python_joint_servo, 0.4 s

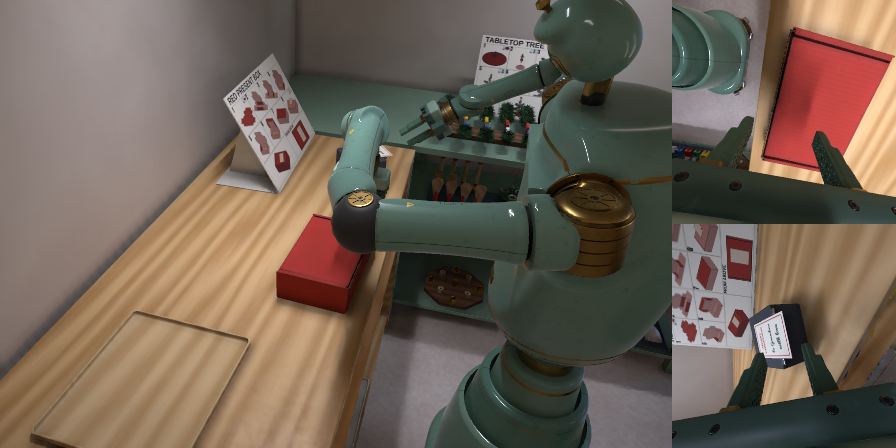R joints 80 102 -103 100 155 -18 -174, 441 -547 923, 77 21 -60, -48 -42 -77, 42. L joints 91 12 -84 95 122 -116 32, 449 -1 967, -1 -1 -100, 100 2 -1, 70. Torso joints 312. Base. Camera 244 927 1597, 22 -80 -56, -95 -30 5
right.servo_j([1.401, 1.781, -1.799, 1.747, 2.707, -0.310, -3.033])
right.gripper.move(0.042)
left.servo_j([1.580, 0.216, -1.463, 1.655, 2.134, -2.031, 0.555])
left.gripper.move(0.070)
torso.move(0.312)
base.move(0.000, 0.000, 0.000)

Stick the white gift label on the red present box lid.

right.servo_j([1.325, 1.575, -1.669, 1.480, 2.677, -0.637, -2.817])
left.servo_j([1.582, 0.218, -1.464, 1.661, 2.136, -2.031, 0.559])
